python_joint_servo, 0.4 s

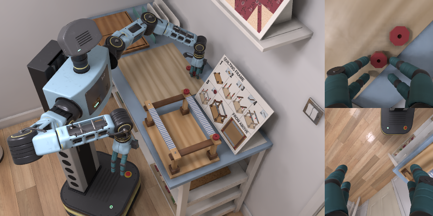R joints -12 125 34 122 128 -86 -45, 360 -249 1138, 0 0 -100, 0 100 0, 112, tips 19 -66 131, 19 66 131, -19 66 131, -19 -66 131. L joints 67 83 -88 73 94 -69 -104, 404 584 847, 0 0 -100, 6 100 0, 36, tips 18 27 131, 19 -26 131, -19 -26 131, -19 26 131. Torso joints 711. Base. Camera 732 -858 2259, -23 61 -76, 93 36 1
right.servo_j([-0.213, 2.176, 0.601, 2.135, 2.242, -1.510, -0.778])
right.gripper.move(0.112)
right.move_thumb(0.019, -0.066, 0.131)
right.move_index(0.019, 0.066, 0.131)
right.move_middle(-0.019, 0.066, 0.131)
right.move_ring(-0.019, -0.066, 0.131)
left.servo_j([1.163, 1.445, -1.531, 1.273, 1.634, -1.207, -1.818])
left.gripper.move(0.036)
left.move_thumb(0.018, 0.027, 0.131)
left.move_index(0.019, -0.026, 0.131)
left.move_middle(-0.019, -0.026, 0.131)
left.move_ring(-0.019, 0.026, 0.131)
torso.move(0.711)
base.move(0.000, 0.000, 0.000)

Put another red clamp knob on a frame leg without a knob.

left.servo_j([1.160, 1.442, -1.532, 1.272, 1.633, -1.202, -1.816])
left.gripper.move(0.027)
left.move_thumb(0.018, 0.022, 0.131)
left.move_index(0.019, -0.021, 0.131)
left.move_middle(-0.019, -0.022, 0.131)
left.move_ring(-0.019, 0.021, 0.131)
